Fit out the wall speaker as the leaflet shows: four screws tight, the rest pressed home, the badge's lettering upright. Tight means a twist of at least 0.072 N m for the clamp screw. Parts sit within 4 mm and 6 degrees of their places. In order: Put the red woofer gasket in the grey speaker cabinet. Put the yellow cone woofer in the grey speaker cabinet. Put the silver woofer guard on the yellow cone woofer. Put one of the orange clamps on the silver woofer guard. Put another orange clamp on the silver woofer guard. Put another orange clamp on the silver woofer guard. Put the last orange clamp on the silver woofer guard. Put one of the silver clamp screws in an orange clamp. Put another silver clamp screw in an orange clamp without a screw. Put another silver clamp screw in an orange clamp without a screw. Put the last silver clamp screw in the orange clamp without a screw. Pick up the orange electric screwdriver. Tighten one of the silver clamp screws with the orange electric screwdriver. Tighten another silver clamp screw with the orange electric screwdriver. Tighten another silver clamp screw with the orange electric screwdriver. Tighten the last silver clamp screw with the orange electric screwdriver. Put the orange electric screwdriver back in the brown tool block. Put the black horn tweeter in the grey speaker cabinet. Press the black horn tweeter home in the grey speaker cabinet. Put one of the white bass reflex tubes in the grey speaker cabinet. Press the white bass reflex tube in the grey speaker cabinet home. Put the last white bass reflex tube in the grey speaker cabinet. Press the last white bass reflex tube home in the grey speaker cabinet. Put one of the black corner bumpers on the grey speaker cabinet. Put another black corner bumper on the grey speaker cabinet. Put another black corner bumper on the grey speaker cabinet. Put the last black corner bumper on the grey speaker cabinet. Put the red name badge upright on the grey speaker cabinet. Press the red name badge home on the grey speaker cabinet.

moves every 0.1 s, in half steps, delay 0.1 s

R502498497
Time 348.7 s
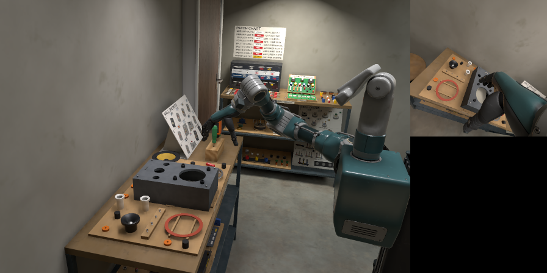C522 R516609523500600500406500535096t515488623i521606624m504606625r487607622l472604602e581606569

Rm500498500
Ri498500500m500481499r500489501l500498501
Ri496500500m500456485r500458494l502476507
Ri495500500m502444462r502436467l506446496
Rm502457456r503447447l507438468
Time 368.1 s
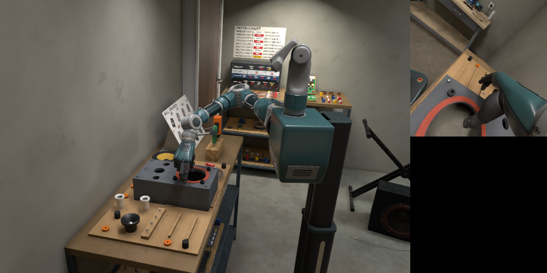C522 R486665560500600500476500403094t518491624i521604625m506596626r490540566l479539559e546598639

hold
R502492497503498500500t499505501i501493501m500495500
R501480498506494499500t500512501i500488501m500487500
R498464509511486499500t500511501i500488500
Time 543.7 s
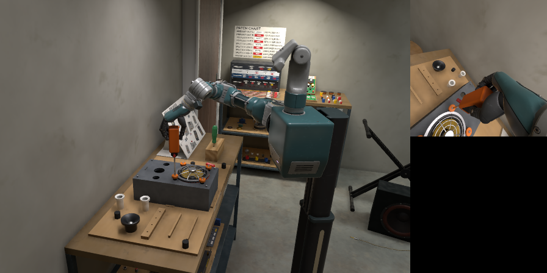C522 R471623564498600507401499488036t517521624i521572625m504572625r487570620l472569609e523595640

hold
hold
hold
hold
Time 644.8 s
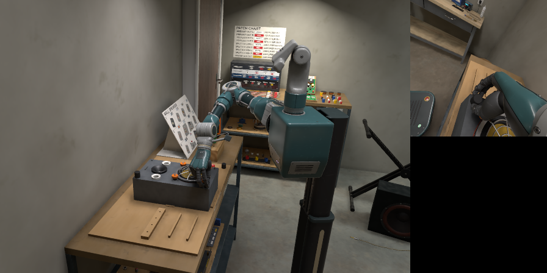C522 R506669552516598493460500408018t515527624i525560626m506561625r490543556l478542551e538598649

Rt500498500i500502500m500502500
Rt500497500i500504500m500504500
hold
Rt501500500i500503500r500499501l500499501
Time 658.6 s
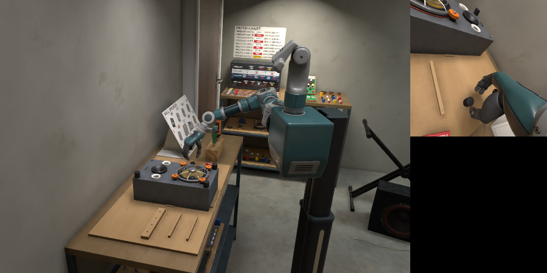C522 R488687651500600499411500455040t515519624i523574625m507574625r490540566l479539560e583606657

hold
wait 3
R501496496
hold
hold
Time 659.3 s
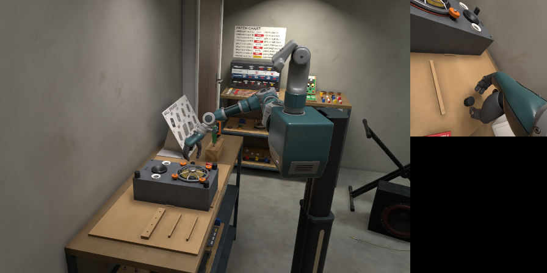C522 R488687651499600500411499455040t515519624i523574625m507574625r490540566l479539560e583606657

hold
R502508497
R502518497
R502530497501500498500
R501534496
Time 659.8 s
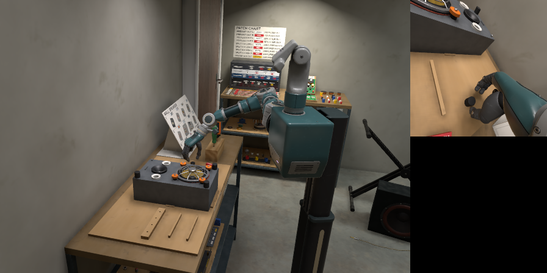C522 R488689651499600500411499455040t515519624i523574625m507574625r490540566l479539560e582606657

R501530496
R502522497
R502510497
hold
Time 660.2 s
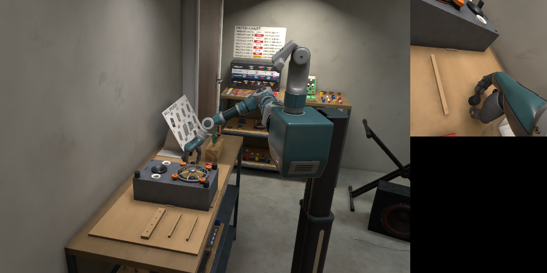C522 R488695651500600500411500455040t515519624i523574625m507574625r490540566l479539560e579606658

R502498497
Rt500503500i500498500m500497500
Rt500505500i500495500m500495500
Rm500495500
Rt500504500i500495500m500495500
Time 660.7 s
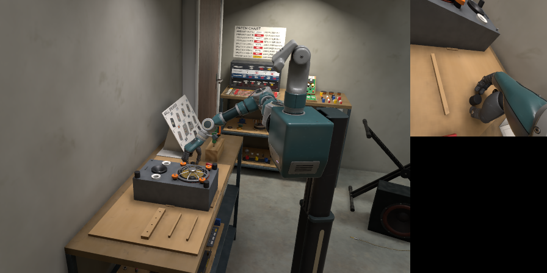C522 R488696651500600500411500455035t515522624i523572625m507572625r490540566l479539560e579606658

Rt500503500i500495500m500495500
Rt500503500i500495500m500495500
Rt500504500i500495500m500495500
Rt500504500i500495500m500495500
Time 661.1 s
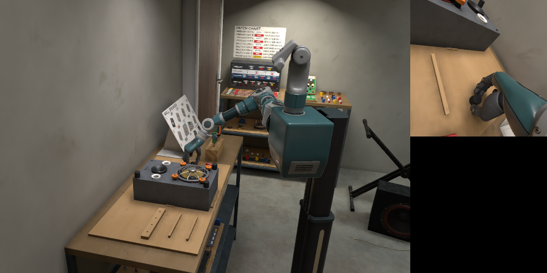C522 R488696651500600500411500455025t515526624i523566625m507566625r490540566l479539560e579606658

Rt500504500i500495500m500495500
Rt500499500i500495500m500497500
Rt500504499i500499499m499498499
Rt501511497i499497498m499496497r500501498l500501498
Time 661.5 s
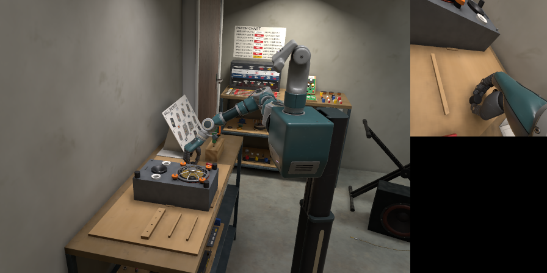C522 R488696651500600500411500455019t515527625i524561626m507561626r490540566l479539560e579606658

Rt502518495i499495498m499494497r500500497l501500497
Rt502518495i499493498m500493497
R502496497t501516495i499492497m500492497r500500497l501500497
R502484497i499491497r500500497
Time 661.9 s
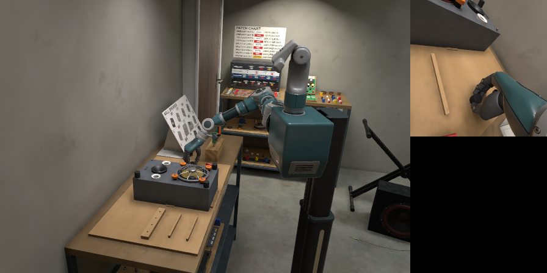C522 R488696651500600500411500455016t515530624i524562625m506561625r490540564l479539557e579606658

R502472497l500500498
R502466497r500500497l500500498
R502470497
R502480497r500501497l500501498
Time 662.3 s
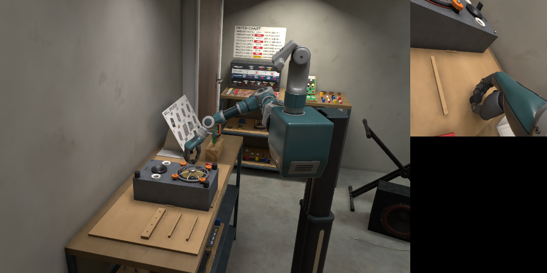C522 R488692651500600500411500455016t515530624i524561625m506561625r490540561l479539555e581605658

hold
hold
Rr500501498l500501498
hold
R495494493500504500500
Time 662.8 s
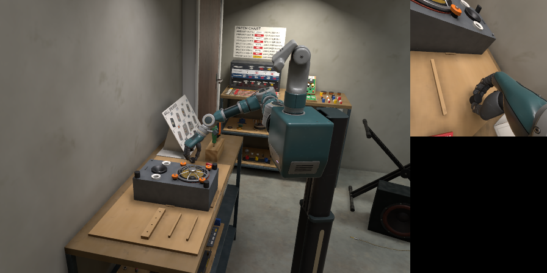C522 R488690651500600500411500455016t515530624i524561625m506561625r490541557l478541552e582605657

R484488485500510500500r499501499l500501499
R466478468500520500500
R446466449500532500500
R433456437500540500500
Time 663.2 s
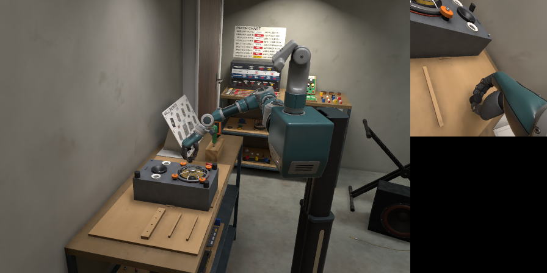C522 R482686646500600500406500467016t515530624i524561625m506561625r490542556l478542551e579604658

R429452431500542500500
R429450431500544500500
R426448432502548501500
R423448429500552503500
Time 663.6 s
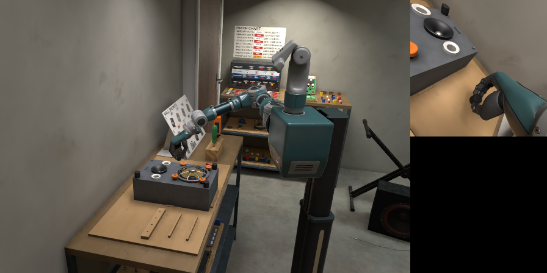C522 R469678634501600500400501492016t515530624i524561625m506561625r490542556l478542551e570603658

R419446428500552503500
R417448427500550500500
R422448428500550500500
R429452431500546500500
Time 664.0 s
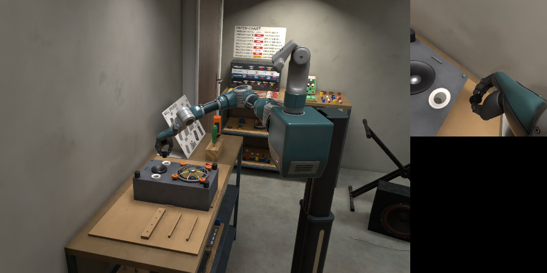C522 R452667621500600500404500527016t515530624i524561625m506561625r490542556l478542551e551603654

R444466445502540501500
R460484461502532501500
R478504480500522500500
R493514492500514500500
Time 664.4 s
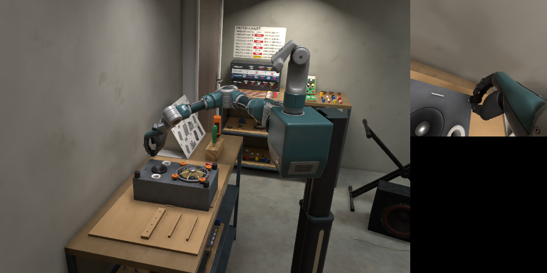C522 R441662611500600500414500551016t515530624i524561625m506561625r490542556l478542551e533601646

R501512498500508500500
hold
hold
R502500497t503515496r500501500
R502506497
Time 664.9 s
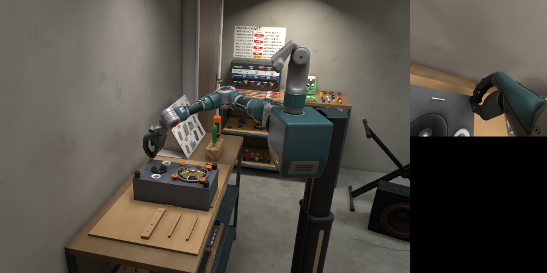C522 R441664611500600500417500555016t515530624i524561625m506561625r490542556l478542551e530602644

R502510497
R504514498
R504512498
hold
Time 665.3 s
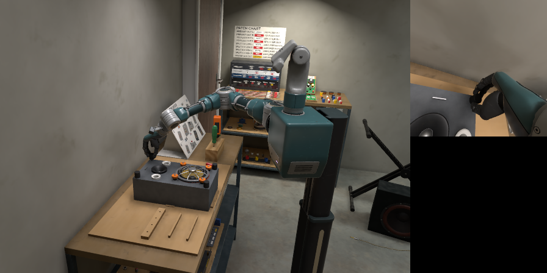C522 R441666610500600500416500555016t516530624i524561625m506561625r490543556l478542550e529603644

hold
R502508497
R504514498
R501516498
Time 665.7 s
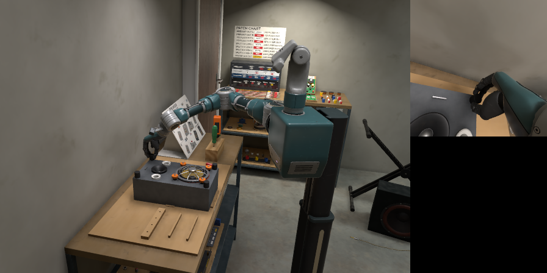C522 R441667610500600500416500555016t516530624i524561625m506561625r490543556l478542550e529603644

R501510498t501516495i498491497
R502510497
hold
hold
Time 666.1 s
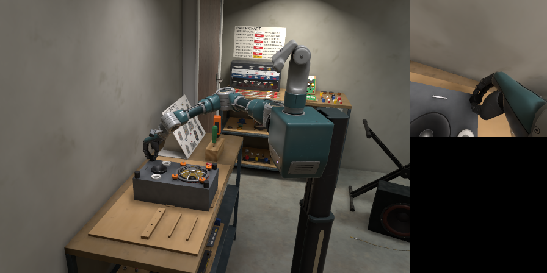C522 R441669611499600500417500555016t515530624i524561625m506561625r490543556l478542550e529604644

R504504498
R504500498t501512497i499493498m500495498
Rt500504499i499498499m500498499
R504500498t500499500i500501500m500501500
Rt500499500i500501500m500501500
Rt500498500i500502500m500502500
Rt500498500i500502500m500502500
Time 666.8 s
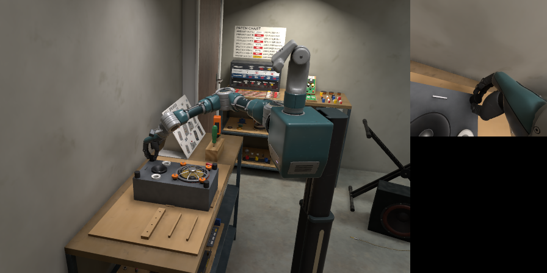C522 R441669611500600500417500555019t515528624i524563625m506562625r490543556l478542550e529604644

R502498497t500496500i500504500m500504500
Rt500497500m500504500
Ri500503500m500504500r500499502l500499501
Ri500502500m500503500r500500504l500499503
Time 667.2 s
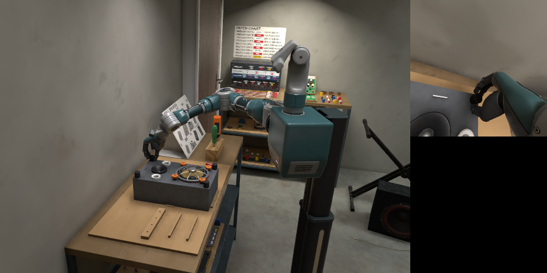C522 R441669610500600500416500555026t515525624i524566625m506566625r490543556l478542550e529604644

Ri500502500r500499504l501498506
Rr500498506l501499504
Rr500498505
Rr500499504l500500502
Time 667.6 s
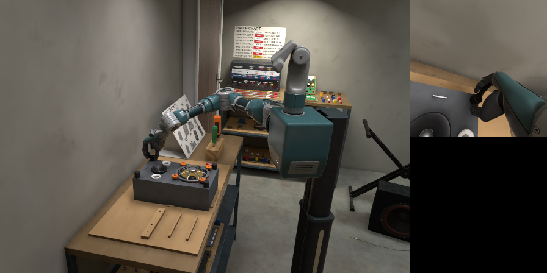C522 R441669610500600500416500555029t515525624i524569625m506569625r490541561l478540555e529604644

hold
Rr500500502
R502490497500502500500l500500502
R502476497500506500500
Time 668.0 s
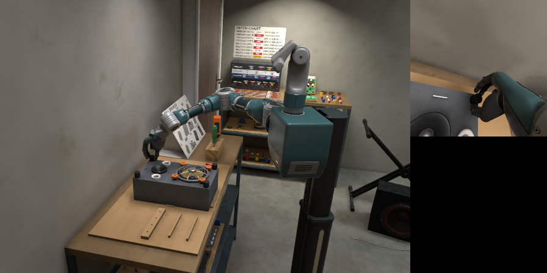C522 R441669611500600500416500555029t515525624i524569625m506569625r490540565l478540557e529604644

R507452501500516500500
R518426506500530500500
R535414517500540500500l501499501
R555420531500548500500
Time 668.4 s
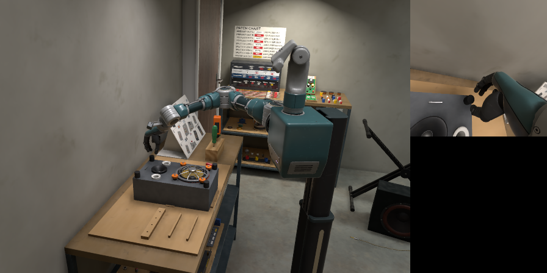C522 R442658611500600500425500566029t515524624i524569625m506569625r490540566l478540559e529602644

R574444545501550498500
R588470554501548498500e547492527
R597492558501542498500e564498532
R601504559500540500500e572504534
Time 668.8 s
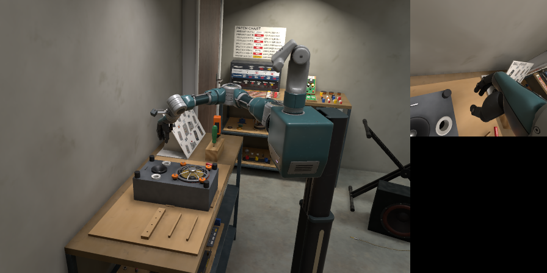C522 R460648622499600500453500588029t515524624i524569625m506569625r490540566l479539560e539599650

R603512561501538498500
R603512561501538498500
R604512559500538497500
R605510560498538499500
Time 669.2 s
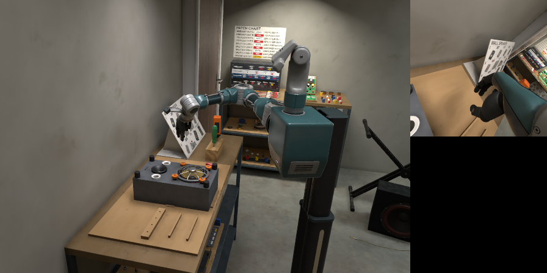C522 R477650633499600500475500597029t515524624i524569625m506569625r490540566l479539560e551600654

R603508561500538500500
R600510561501540498500
R592524557501542498500
R586542555501544498500e571508500
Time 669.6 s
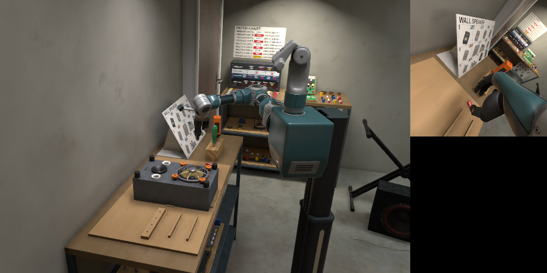C522 R497652645499600500502500600029t515524624i524569625m506569625r490540566l479539560e569602658

R575564547501546498500e552508498
R561584536500548500500e525506497
R539600521500546500500
R523608510498542499500
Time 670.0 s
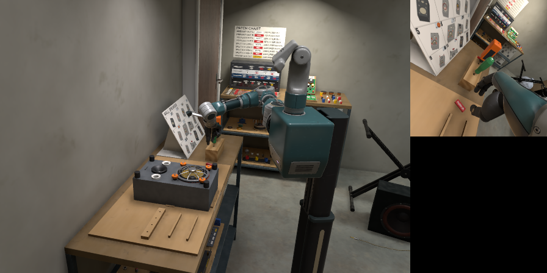C522 R511667654499600500533500594029t515524624i524569625m506569625r490540566l479539560e579603658

R510602500498536499500
R502590497500530500500
R499568494500522500500
R501546496500514500500
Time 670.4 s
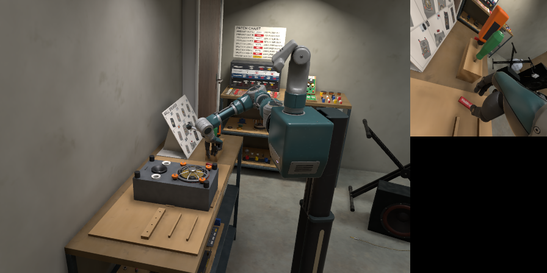C522 R513687655500600500555500584029t515524624i524569625m506569625r490540566l479539560e570603658

R502524497500508500500
hold
hold
hold
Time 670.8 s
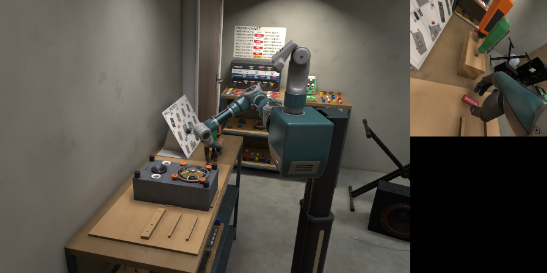C522 R513691655500600500559500581029t515524624i524569625m506569625r490540566l479539560e566604657

R500506497
R497516498
R498526499
R498528499
R501524498
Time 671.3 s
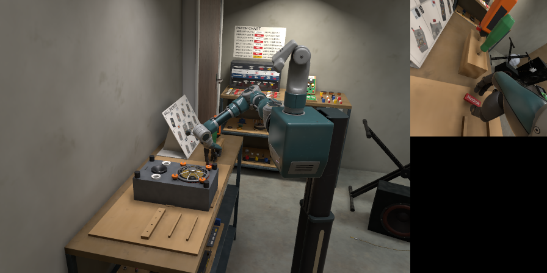C522 R512694654500600500559500581029t515524624i524569625m506569625r490540566l479539560e564604657

R502516497
hold
hold
hold
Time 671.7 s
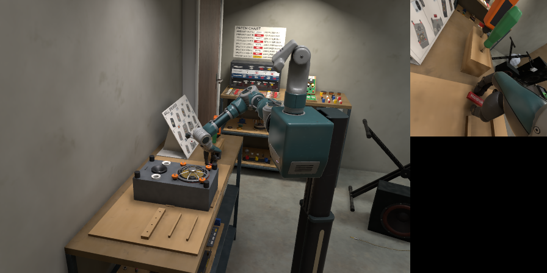C522 R512698654500600500559500581029t515525624i524569625m506569625r490540566l479539560e562605657

Rt500503500i500496500m500496500
hold
Rt500504500m500496500
R501504498i500495500m500496500
R501496498t500505500i499495500m500496500
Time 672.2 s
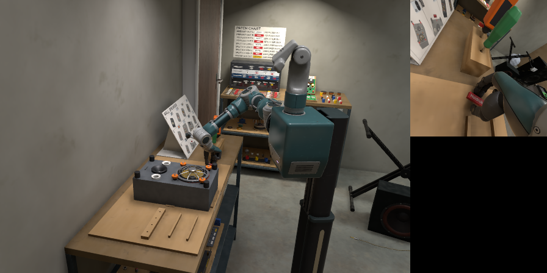C522 R512698654500600500559500581026t515525624i524568625m506565625r490540566l479539560e562605657

R501482498i499494500m500496500
R501470498t500504500i500494500m500496500
R504464498t500504500i500494500m500496500
R505472497t500504500i500494500m500496500
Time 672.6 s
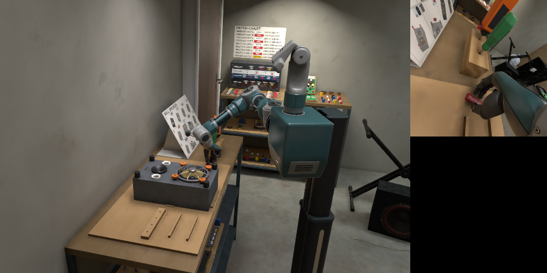C522 R512694655500600500559500581015t515531624i524562626m506560625r490540566l479539560e564604657

Rt500504500i500494500m500495500
Rt499504500i500494500m500495500
Rt499504500i500494500m500495500
Rt500504500i500495499m500496500
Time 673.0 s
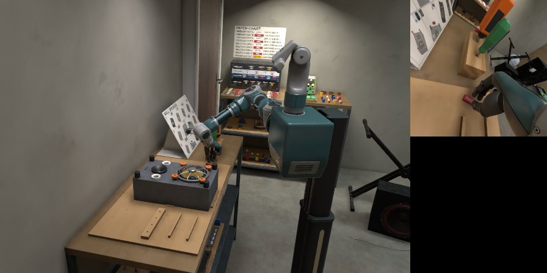C522 R512692654500600500559500581003t515536624i524554626m506553625r490540566l479539560e565604657

Rt500499500i500504499m500506500
R501502498t500492500i500512500m500512500
R501506498t500488500i500514501m500515500
R502510497i500512500
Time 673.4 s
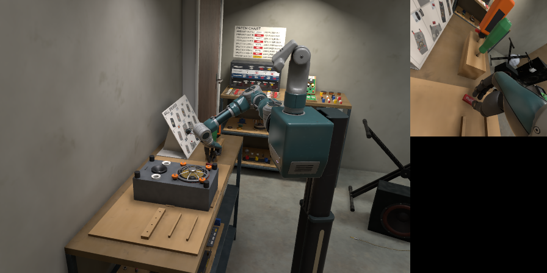C522 R512692654500600500559500581011t515533624i524559625m506560625r490540566l479539560e565604657

R504512498500502500500
R504516498m500502500
R501520498i500501500
R500518497
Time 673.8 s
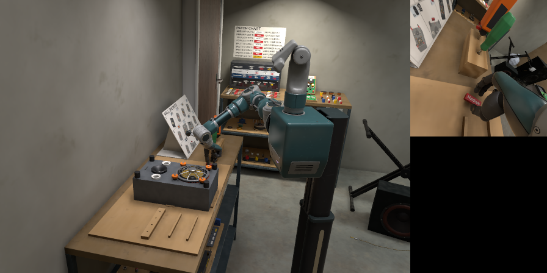C522 R513695654500600500560500580027t515526624i524568625m506567625r490540566l479539560e564604657

R500514497
hold
hold
hold
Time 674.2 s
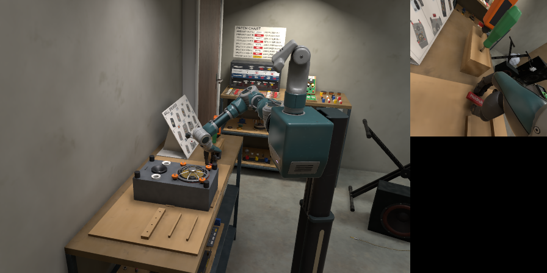C522 R512698654500600500560500580027t515526624i524568625m506568625r490540566l479539560e562605657

Rt500505500i500496500m500495500
hold
Rt500505500i500495500m500495500
R503500500t500505500i500495500m500495500
Rt500505500i500495500m500495500
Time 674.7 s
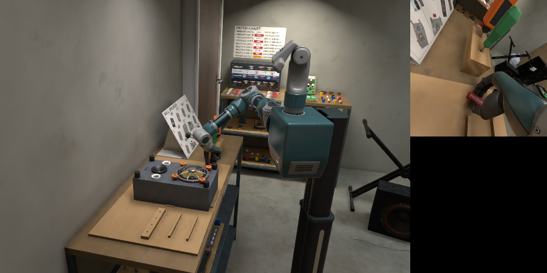C522 R512697654500600500560500580019t515529625i524564625m506563625r490540566l479539560e562605657

Rt500506500i500495500m500495500
Rt500507499i500495500m500495500
Rt500504499i500499500m500499500
Rt501511497i499497499m500497498r500500499l500500499
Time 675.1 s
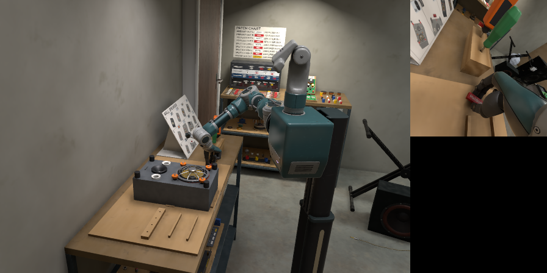C522 R512697654500600499560501580014t515530625i524559626m506558626r490540566l479539560e562605657

Rt502519494i498494497m499494496r500500497l500500497
Rt502524491i498491496m499491495l501500497
Rt502522492r500500497
Ri499490497m500490496r500500497l501501497
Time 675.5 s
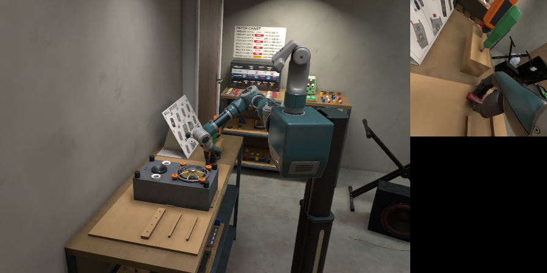C522 R512697654500600499560501580011t515532625i523559625m506558625r490540564l479539557e562605657

hold
Rr500500497
Rr500501497l500500498
hold
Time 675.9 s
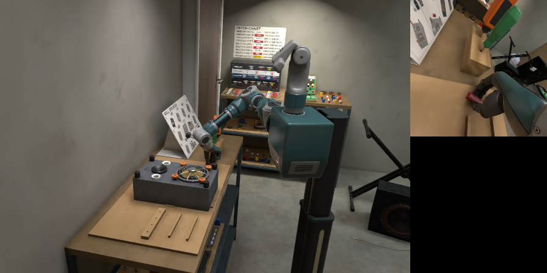C522 R512697654500600500560500580011t515533624i524558625m507558625r490540561l479540554e562605657

Rr500501497l500500498
hold
hold
R502494497r500501499l500501499
R502486497
